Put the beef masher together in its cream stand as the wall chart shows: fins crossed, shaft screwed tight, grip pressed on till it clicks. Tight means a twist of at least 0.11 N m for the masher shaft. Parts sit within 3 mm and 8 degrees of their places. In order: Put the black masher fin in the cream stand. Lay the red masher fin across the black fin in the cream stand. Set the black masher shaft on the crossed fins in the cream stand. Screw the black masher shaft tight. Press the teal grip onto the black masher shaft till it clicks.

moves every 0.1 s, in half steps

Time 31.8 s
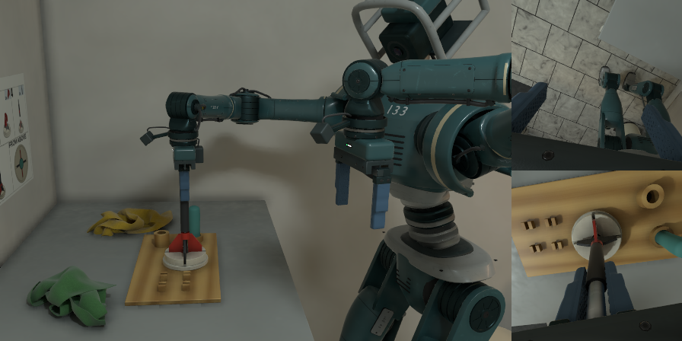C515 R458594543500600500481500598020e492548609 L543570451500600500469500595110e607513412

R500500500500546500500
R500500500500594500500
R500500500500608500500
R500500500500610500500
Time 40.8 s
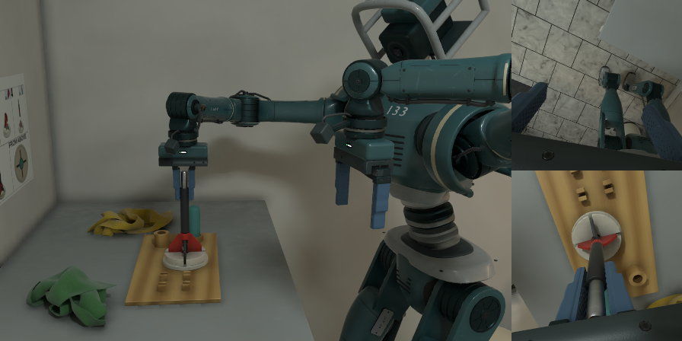C515 R459594543499600500400499502021e492550609 L543570451500600500469500595110e607513412

R500500500500522500500
hold
R500500500500492500500
R500500500500452500500
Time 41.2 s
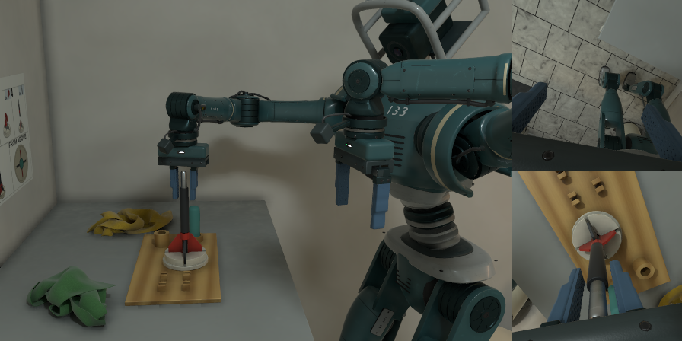C515 R459594543499600500401499510031e492550609 L543570451500600500469500595110e607513412

R500500500500412500500
R500498500500394500500
R500498500500390500500e498488499
R500500500500388500500
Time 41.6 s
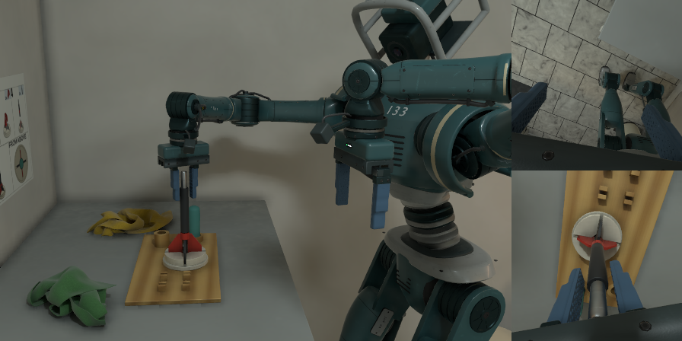C515 R459594543500600500419500441031e492549609 L543570451500600500469500595110e607513412

R500500500500388500500
R500500500500390500500
R500500500502388501500
R500500500502388501500
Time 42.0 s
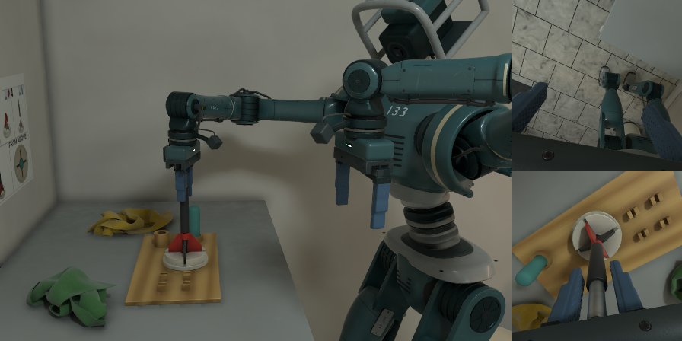C515 R458594543500600500490500401031e492549609 L543570451500600500469500595110e607513412

R500500500500388500500
R500500500500390500500
R500500500500388500500
R500500500501388498500
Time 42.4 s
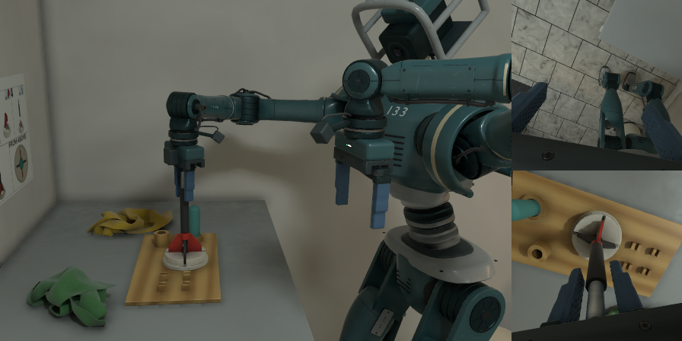C515 R458594543500600500568500427031e492549609 L543570451500600500469500595110e607513412

R500500500501390498500
R500500500500390500500
R500500500500388500500
R500500500500388500500
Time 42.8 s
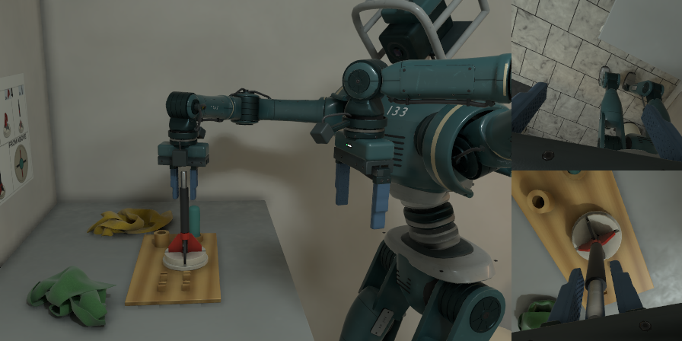C515 R458594543500600500600500501031e492549609 L543570451500600500469500595110e607513412

R500502500500388500500
R500502500500390500500
R500500500500390500500
R500500500501390498500
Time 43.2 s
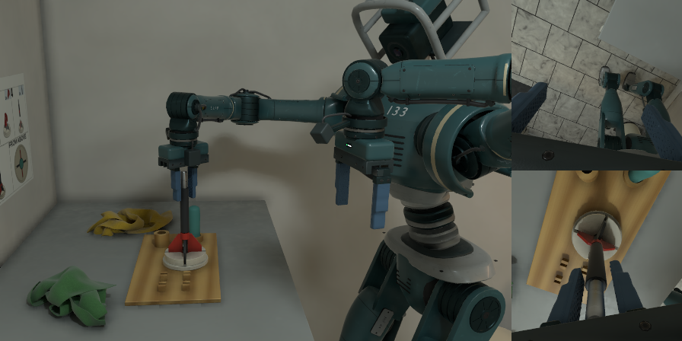C515 R458594543499600500566500575031e492549609 L543570451500600500469500595110e607513412

R500500500501388498500
R500500500500388500500
R500500500500390500500e501494503
R500500500500388500500
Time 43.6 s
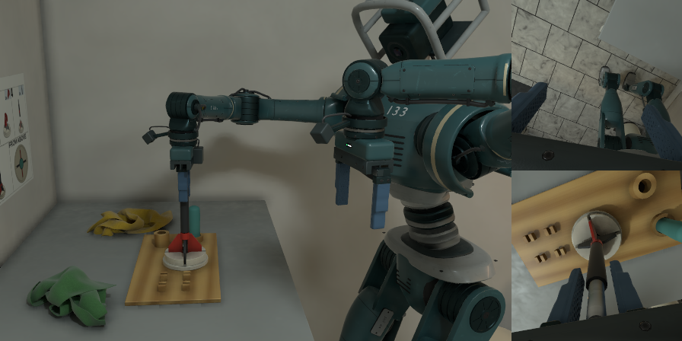C515 R458594543500600500489500599031e492548609 L543570451500600500469500595110e607513412

R500500500500396500500
R500500500500434500500
hold
hold
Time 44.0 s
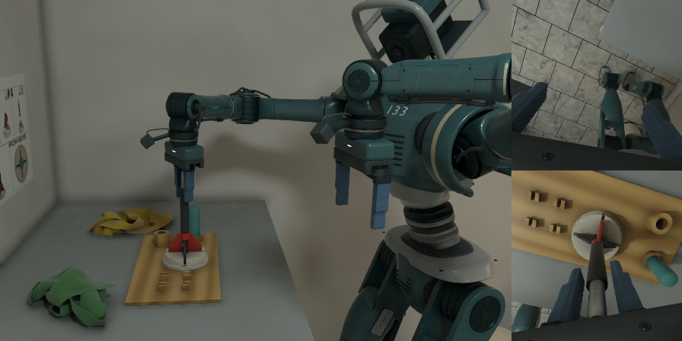C515 R459594543500600500442500582031e492548609 L543570451500600500469500595110e607513412

R500500500500500500487
hold
hold
R500500500500500500496
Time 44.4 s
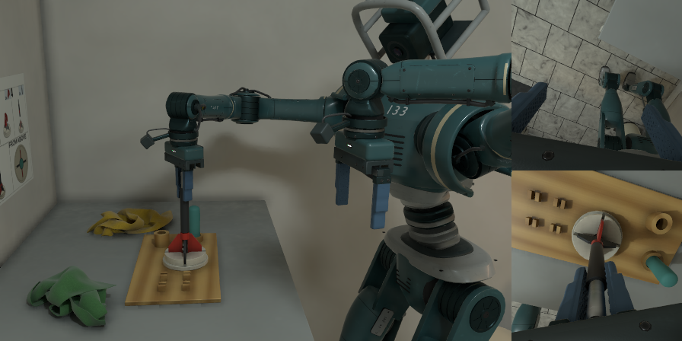C515 R459594543500600500442500582020e492548609 L543570451500600500469500595110e607513412

hold
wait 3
R500498500500548500500
R500498500500594500500
R500500500500608500500
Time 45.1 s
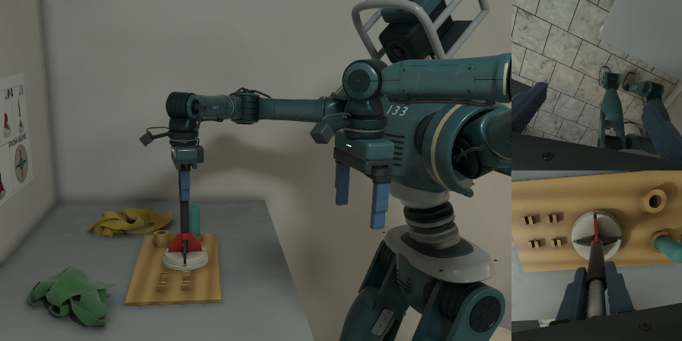C515 R458594543500600500483500599020e492548609 L543570451500600500469500595110e607513412

R500500500500610500500
R500498500500610500500
R500498500500612500500
R500500500500612500500e499494502
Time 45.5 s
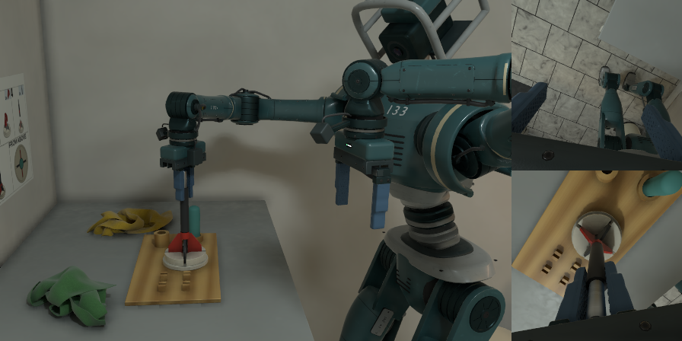C515 R458594543500600501562500579020e492549609 L543570451500600500469500595110e607513412

R500500500500612500500
R502498501500612500500
R502498501500612500500
R500500500500610500500
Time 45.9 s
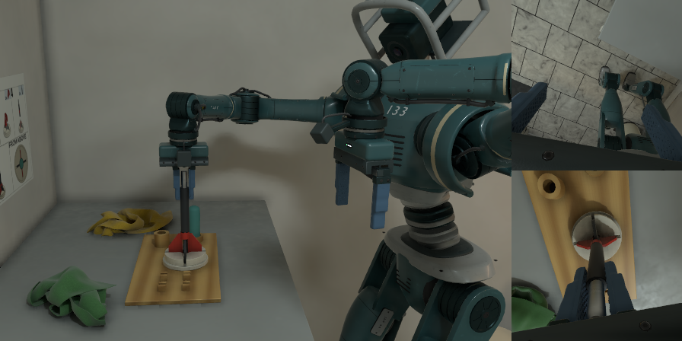C515 R458594543500600500600500506020e492548609 L543570451500600500469500595110e607513412

R500500500500612500500
R501500498500610500500
R501498498500612500500
R500498500500610500500
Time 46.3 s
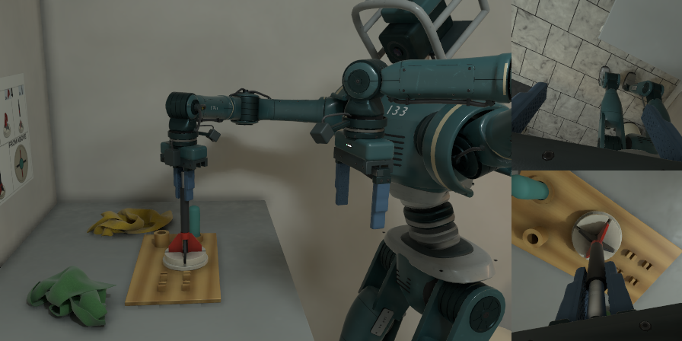C515 R458594543500600500572500430020e492549609 L543570451500600500469500595110e607513412

R502500501500612500500
R502500501500612500500
R500500500500612500500
R500498500500612500500
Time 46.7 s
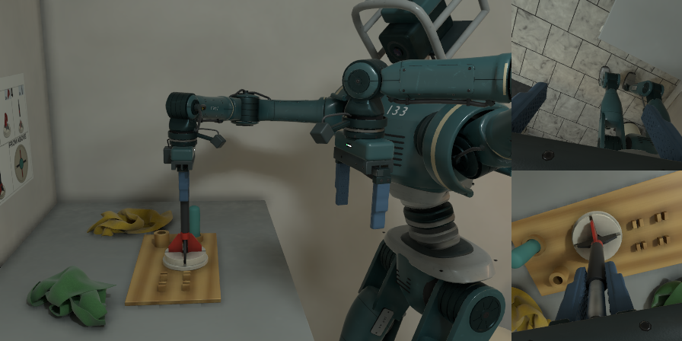C515 R458594543500600500496500400020e492550609 L543570451500600500469500595110e607513412

R500498500500610500500
R502498501500610500500e501494503
R502500501500610500500
R500500500500612500500
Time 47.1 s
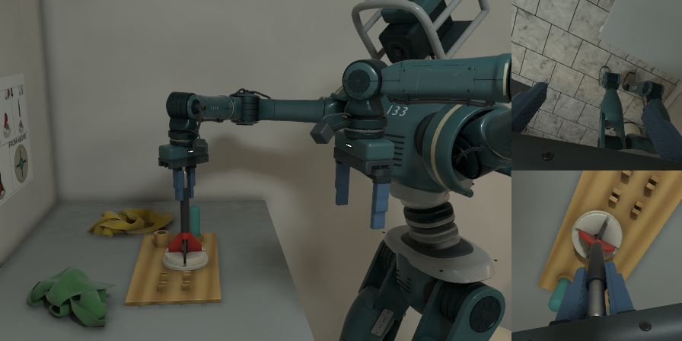C515 R459594543499600500424500436020e492549609 L543570451500600500469500595110e607513412

R501500498500612500500
R501498498500612500500
R500498500500604500514
R500500500500566500511
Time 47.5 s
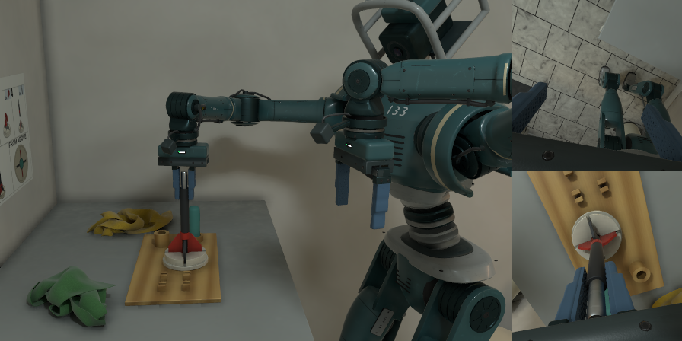C515 R459594543499600501400499508025e492550609 L543570451500600500469500595110e607513412

hold
hold
R500500500500492500500
R500500500500456500500
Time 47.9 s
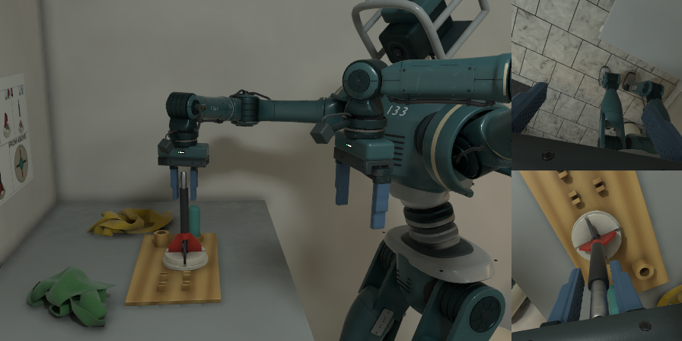C515 R459594543499600501400499506031e492550609 L543570451500600500469500595110e607513412

R500500500500418500500
R499500502500400500500
R499498502500394500500
R500498500500396500500
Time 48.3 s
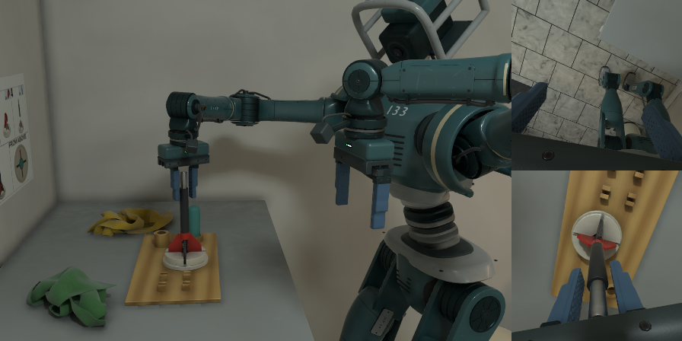C515 R458594543499600500423499436031e492550609 L543570451500600500469500595110e607513412

R500500500501396498500
R500500500501396498500
R500500500500396500500
R500500500500396500500
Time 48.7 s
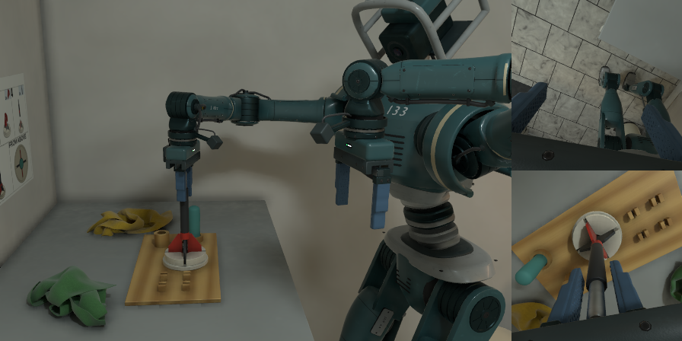C515 R458594543500600500491500400031e492549609 L543570451500600500469500595110e607513412

R500500500500396500500
R500500500500396500500
R500500500500394500500
R500500500500396500500
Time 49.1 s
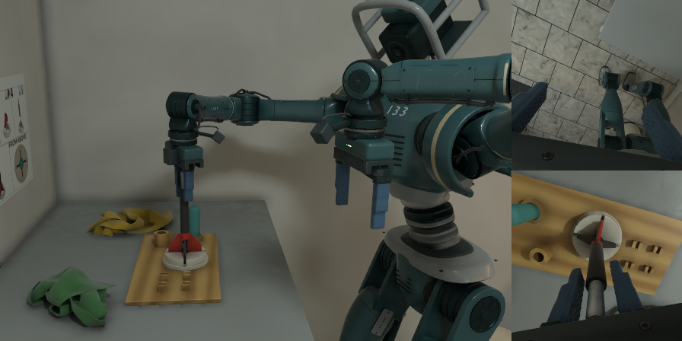C515 R458594543500600500564500423031e492549609 L543570451500600500469500595110e607513412

R500500500500396500500
R500500500500396500500
R500500500500396500500e498492499
R500500500500396500500
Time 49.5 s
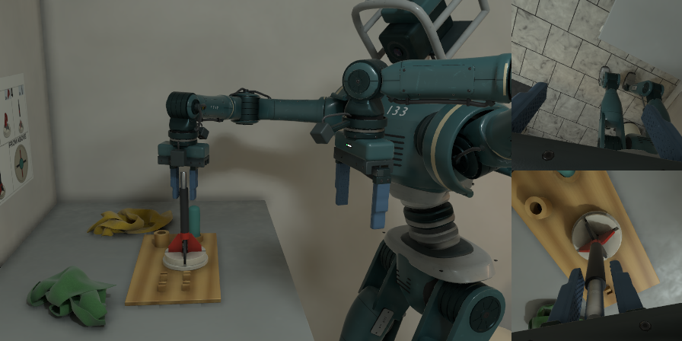C515 R458594543500600500600500490031e492549609 L543570451500600500469500595110e607513412

R500500500500394500500
R500500500501396498500
R500500500501396498500
R501500498500394500500
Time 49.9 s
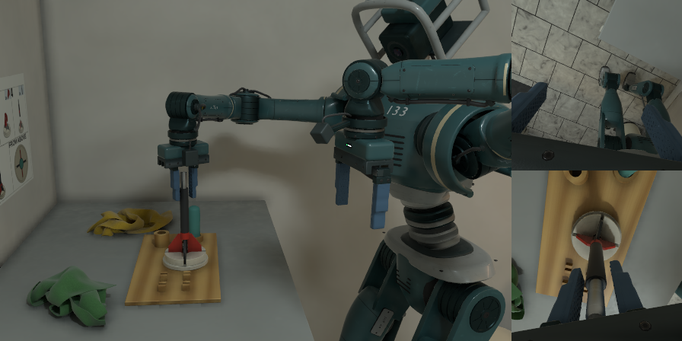C515 R458594543500600501577500564031e492548609 L543570451500600500469500595110e607513412

R500500500500396500500
R500500500500396500500
R500500500500396500500
R500500500500396500500
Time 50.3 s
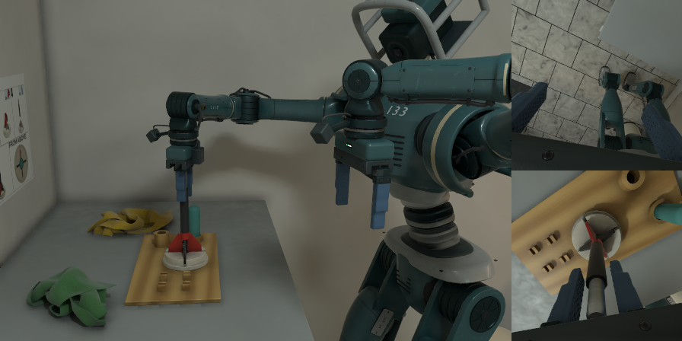C515 R458594543499600500510500600031e492548609 L543570451500600500469500595110e607513412

R500500500500402500500
R500500500500438500500
hold
hold
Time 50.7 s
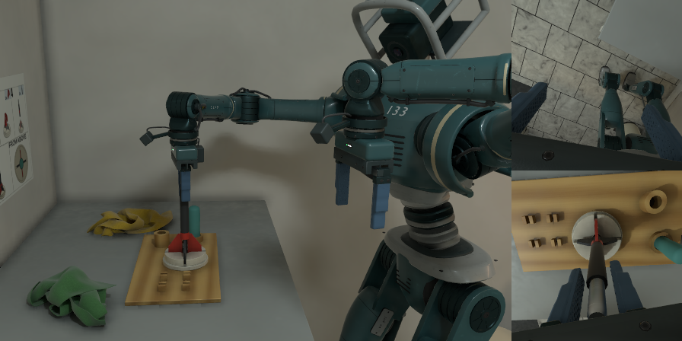C515 R458594543499600500473500596031e492549609 L543570451500600500469500595110e607513412

R500500500500500500487
hold
hold
hold
R500500500500500500496
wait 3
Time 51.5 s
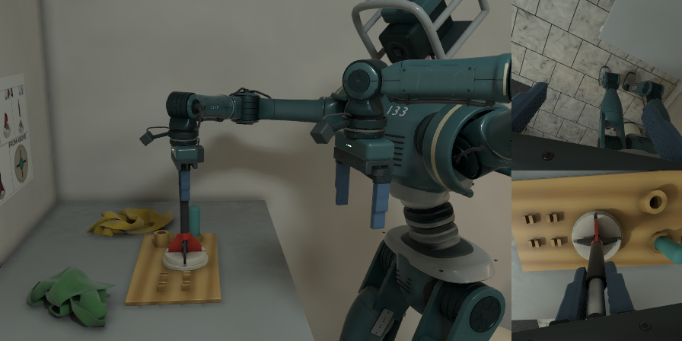C515 R458594543499600500472500596020e492549610 L543570451500600500469500595110e607513412

R500500500500544500500
R500500500500588500500
R500500500500602500500
R500500500500604500500e497494498
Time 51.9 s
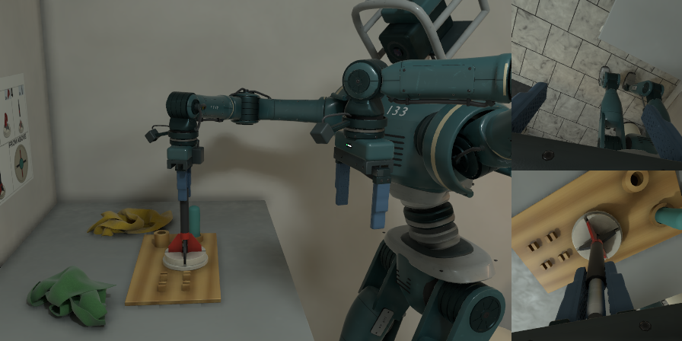C515 R458594543499600500514500599020e492549609 L543570451500600500469500595110e607513412

R500500500500604500500
R500500500500602500500
R500500500500604500500
R502500501500602500500
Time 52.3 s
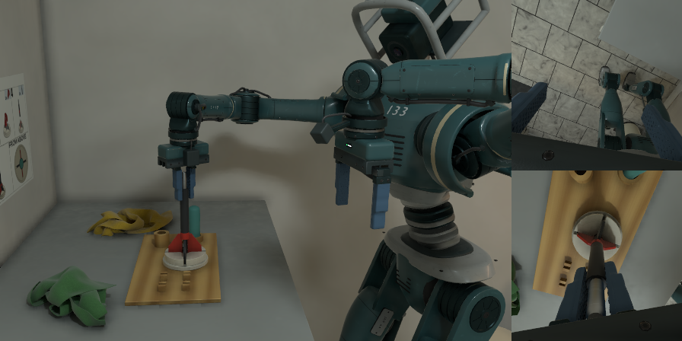C515 R458594543499600500579500561020e492548609 L543570451500600500469500595110e607513412

R502500501500604500500
R500500500500604500500
R500500500500602500500
R500500500500602500500
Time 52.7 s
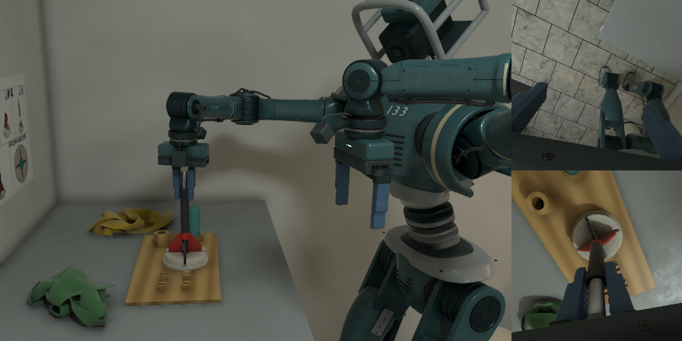C515 R458594543499600501599501488020e492549609 L543570451500600500469500595110e607513412

R500500500498604499500
R500500500498606499500
R501500498500604500500
R501500498500602500500e498492499
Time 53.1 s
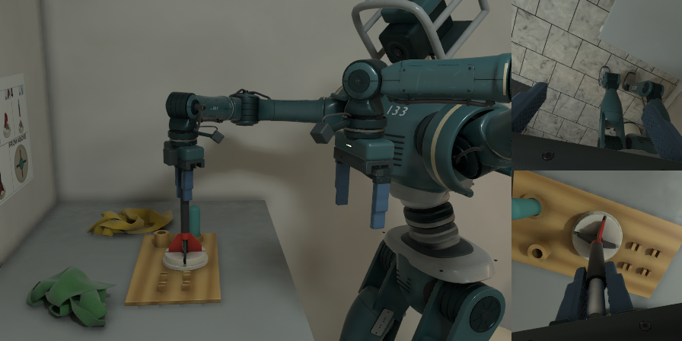C515 R458594543500600501553501415020e492549609 L543570451500600500469500595110e607513412

R500500500500602500500
R502500501497604501500
R502500501499602502500
R500500500500604500500
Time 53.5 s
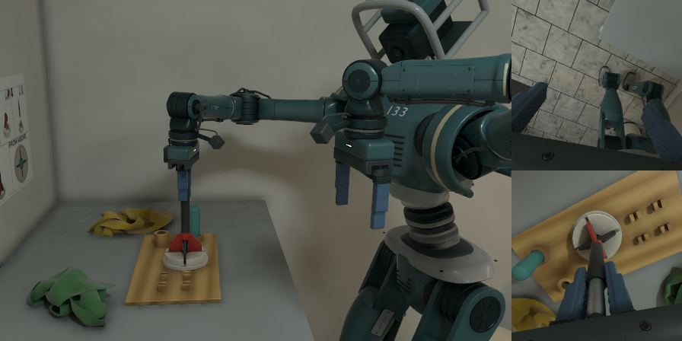C515 R458594543499600500479500402020e492549610 L543570451500600500469500595110e607513412

R500500500500604500500
R500500500500604500500
R500500500500604500500
R500500500500602500500
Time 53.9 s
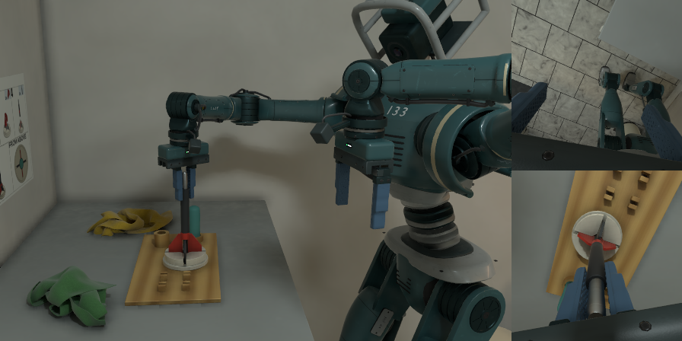C515 R459594543500600500416500446020e492549609 L543570451500600500469500595110e607513412

R500500500500604500500
R500500500500598500500
R500500500500560500500
R500500500500522500500
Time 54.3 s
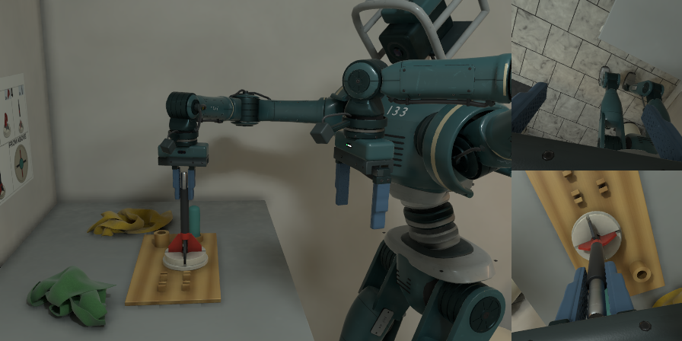C515 R459594543499600500400499506020e492550609 L543570451500600500469500595110e607513412

hold
R500500500500502500500
hold
R500500500500502500534
hold
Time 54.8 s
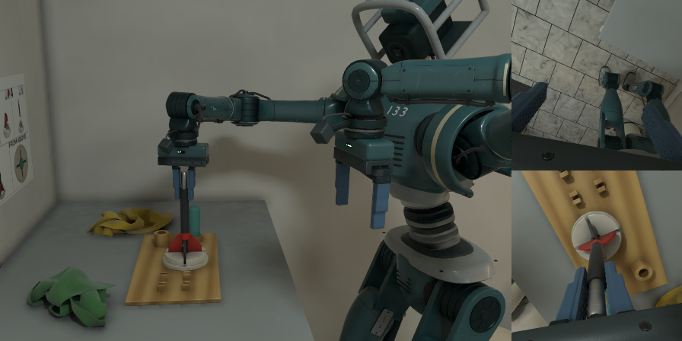C515 R459594543499600500400499508022e492550609 L543570451500600500469500595110e607513412

hold
hold
hold
hold
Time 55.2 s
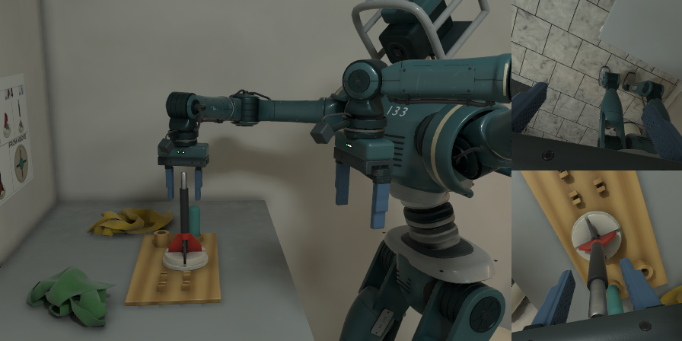C515 R459594543499600500400499509054e492550609 L543570451500600500469500595110e607513412

R501500503
R501500516500498500500
R503498534
R504498558500496500500
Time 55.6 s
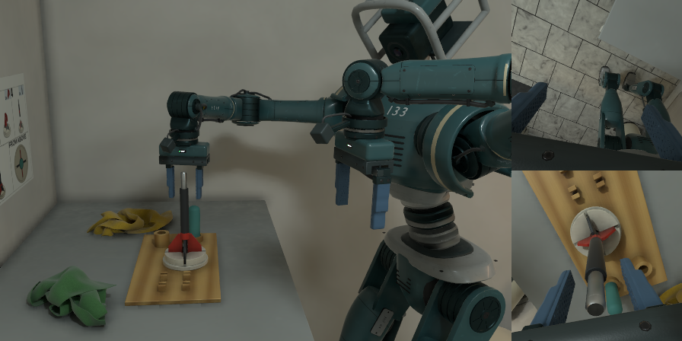C515 R459594546499600500400499508054e493550612 L543570451500600500469500595110e607513412

R506498577500494500500
R505504588500494500500
R504514590500496500500
R503532587
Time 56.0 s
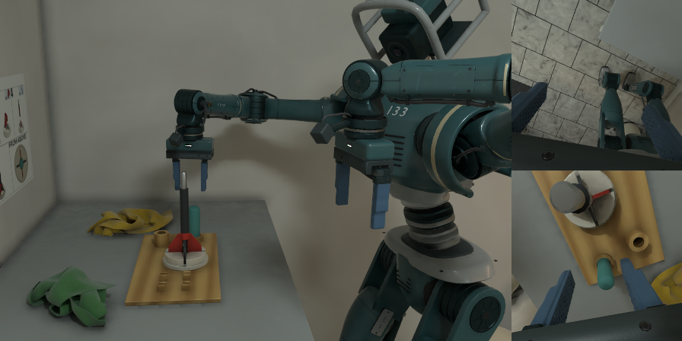C515 R460595565499600500400499504054e499551628 L543570451500600500469500595110e607513412

R501544576499498497500
R500544556
R499538533500500500500
R500534517
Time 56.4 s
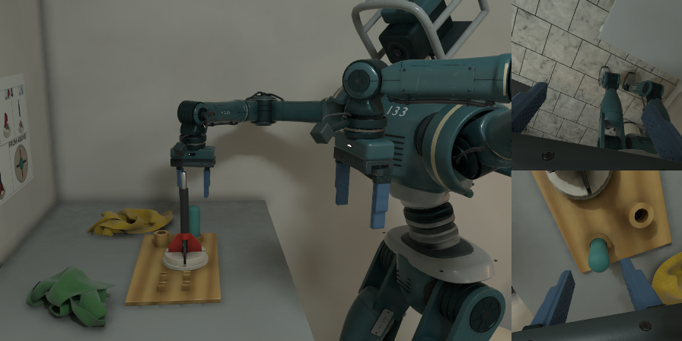C515 R460604577500600500400500503054e505554637 L543570451500600500469500595110e607513412

R500526507
R501516503
hold
hold
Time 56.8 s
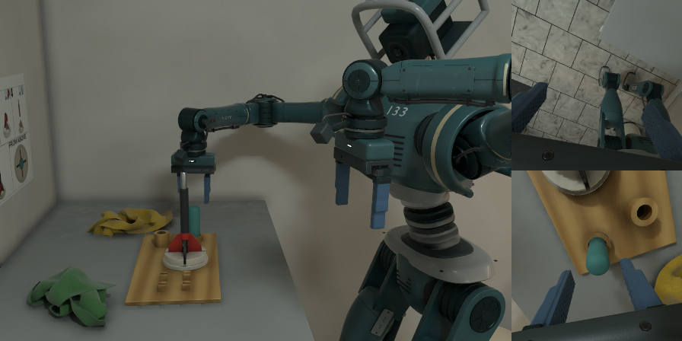C515 R460608578500600500400500503054e506555637 L543570451500600500469500595110e607513412

hold
R500514500
R499532502
R499548502e499510497
R498556499e499510497
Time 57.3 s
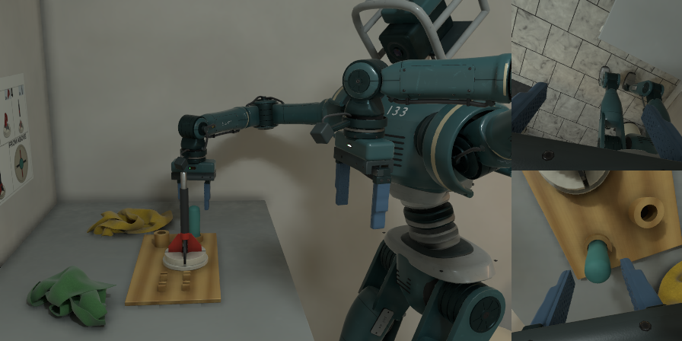C515 R460614578500600500400500503054e506557637 L543570451500600500469500595110e607513412

R500554500
R500544500
R500532500
R500520500
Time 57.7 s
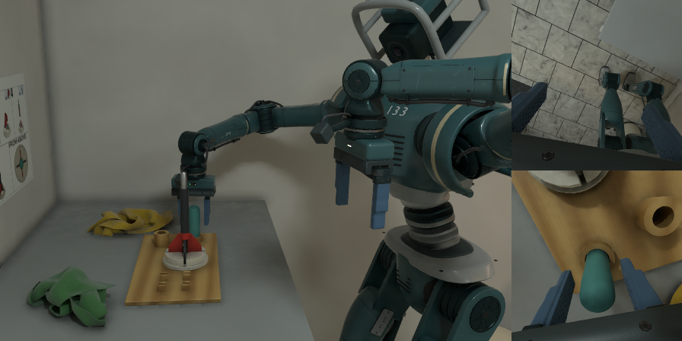C515 R460623578500600500400500503054e506559637 L543570451500600500469500595110e607513412

R500510500
hold
R500500500
R500498500500500500471
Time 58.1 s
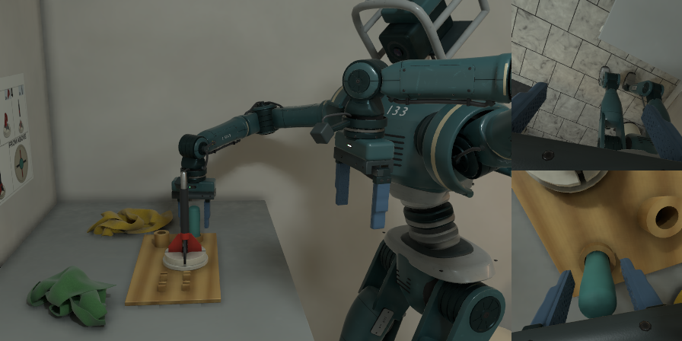C515 R460625578500600500400500503054e506560637 L543570451500600500469500595110e607513412

hold
hold
hold
hold
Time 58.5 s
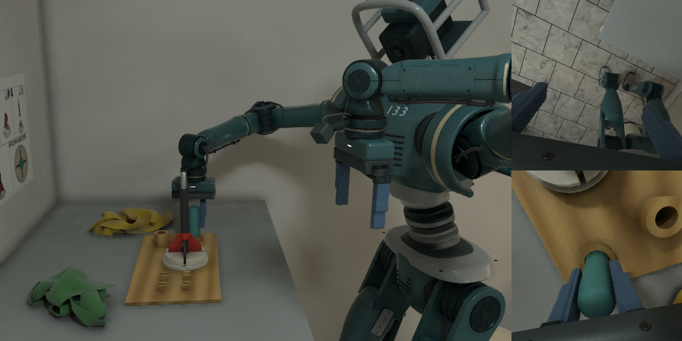C515 R460625578500600500400500503031e506560637 L543570451500600500469500595110e607513412

hold
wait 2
R500484500500500500490
R500462500
R501436498
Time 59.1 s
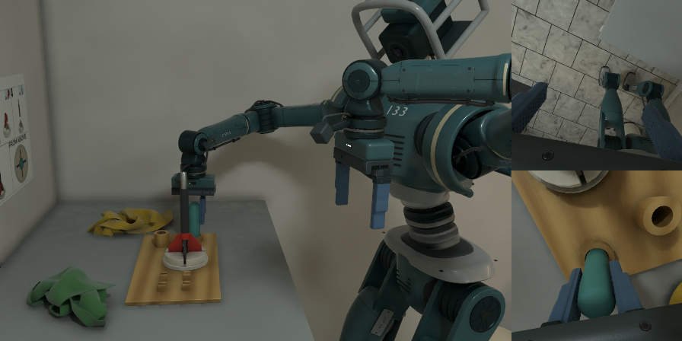C515 R460621578500600500400500503030e506559637 L543570451500600500469500595110e607513412

R501416496
R500406483500496500500
R499406470500494500500
R499406458501494498500
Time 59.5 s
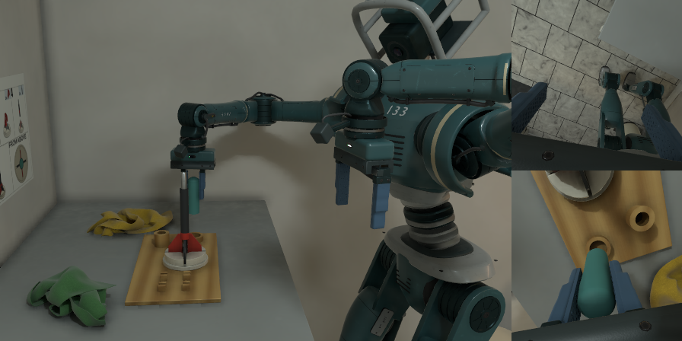C515 R460602575499600499400499501030e504553635 L543570451500600500469500595110e607513412

R498410453501492498500
R497410452500492500500
R497412454500492500500e478456458
R498410453500492500500e482434456
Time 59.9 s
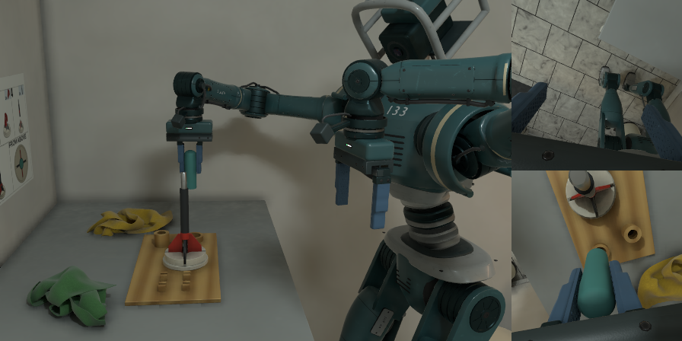C515 R459582565500600500400500495030e498545626 L543570451500600500469500595110e607513412

R499412448500492500500e487424455
R497426437500494500500e490424444
R495446429500496500500e491436438
R496470432e493454442
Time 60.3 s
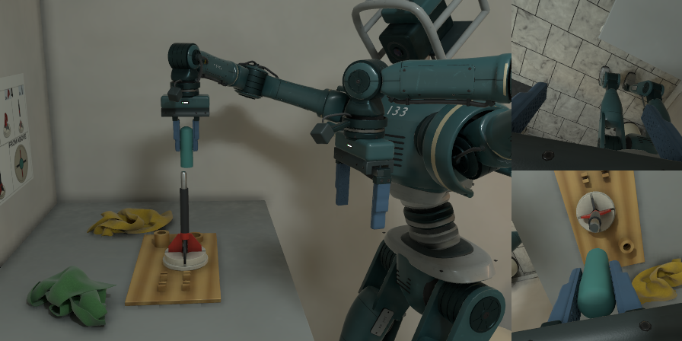C515 R459566551500600500400500490030e496530614 L543570451500600500469500595110e607513412

R496488442e493472449
R498506464499500502500e495496475
R499514484
R499512497
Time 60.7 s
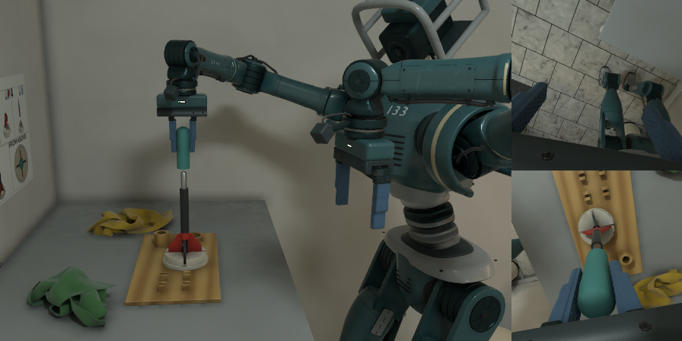C515 R458566543500600500401500490030e495527607 L543570451500600500469500595110e607513412

hold
hold
hold
R502502501
R502506501
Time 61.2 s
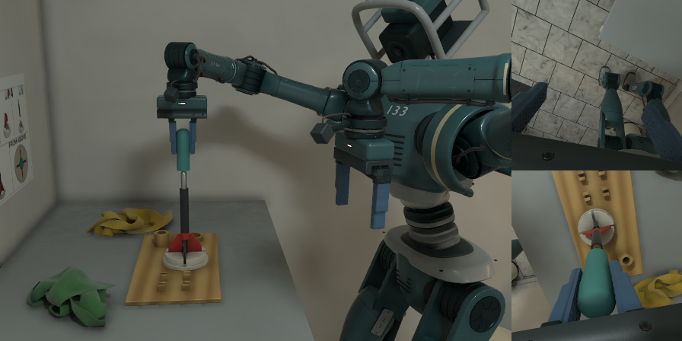C515 R459567543499600500401499490030e495527607 L543570451500600500469500595110e607513412

R502512501
R501516503
R499512502
R500504500
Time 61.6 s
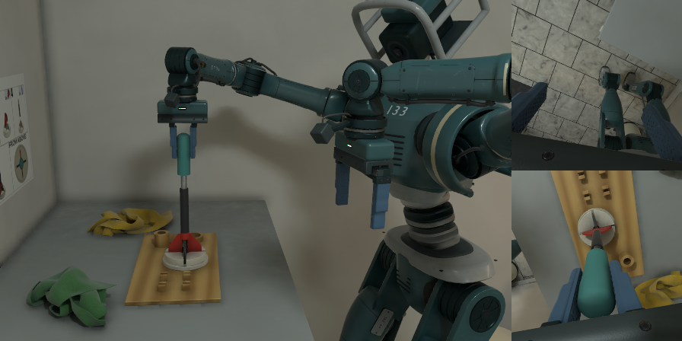C515 R459569543500600500400499490030e494528608 L543570451500600500469500595110e607513412

hold
hold
R500512500
R500526500
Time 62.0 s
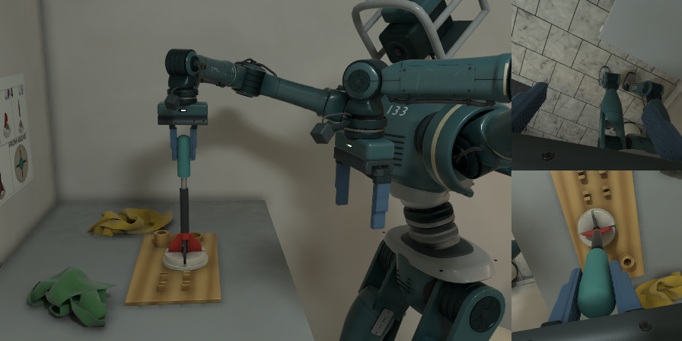C515 R459571543499600500400499490030e494529608 L543570451500600500469500595110e607513412

R500532500
R500532500
R500526500
R500518500
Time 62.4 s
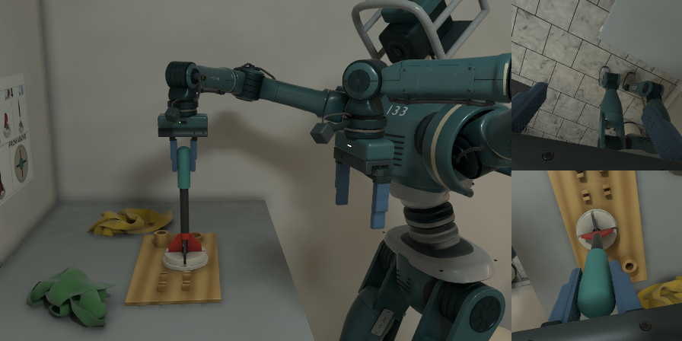C515 R459577543499600500401499490030e494532609 L543570451500600500469500595110e607513412

R500514500
R500514500
R500514500
hold
R499508502
R500500500
